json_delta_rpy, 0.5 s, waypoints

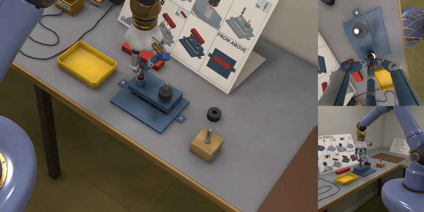R 541 -94 111, 0 -1 -100, -65 76 -1, 7, tips 0 -11 146, 10 6 146, -11 6 146. Base. Camera -217 -631 1104, 53 33 -78, 60 -79 8

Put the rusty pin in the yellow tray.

{"arm": {"position": {"x": -9.9, "y": 42.8, "z": 39.8}, "rotation": {"roll": -11.8, "pitch": -10.1, "yaw": 1.1}, "grip": 0.00, "thumb": {"thumb_x": 0.0, "thumb_y": 8.0, "thumb_z": -4.0}, "index": {"index_x": -10.0, "index_y": -6.0, "index_z": -6.0}, "middle": {"middle_x": 11.0, "middle_y": -6.0, "middle_z": -6.0}}, "base": {"forward": -0.1, "left": 0.0, "turn_left": 0.0}}
